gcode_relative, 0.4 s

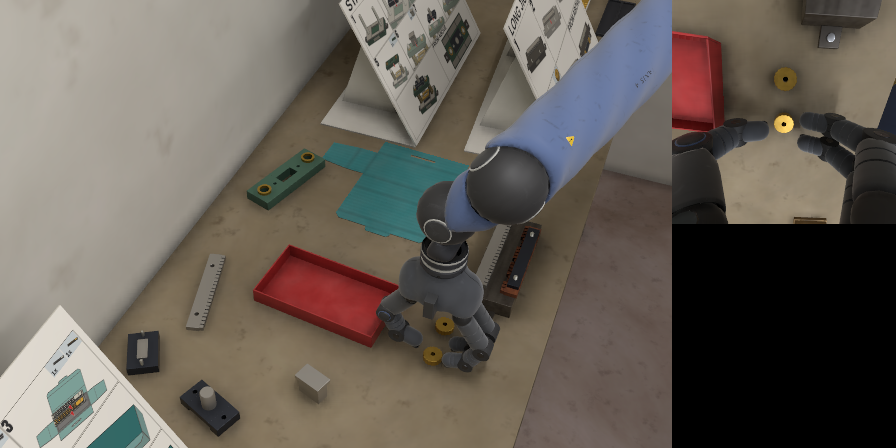R 506 41 26, 0 0 -100, -94 -33 0, 34, tips 0 -29 158, 15 27 160, -15 28 160. Base. Camera 86 670 987, 50 -52 -69, -73 -69 -1

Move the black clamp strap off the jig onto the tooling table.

G91 G1 X1.2 Y-19.3 Z43.3
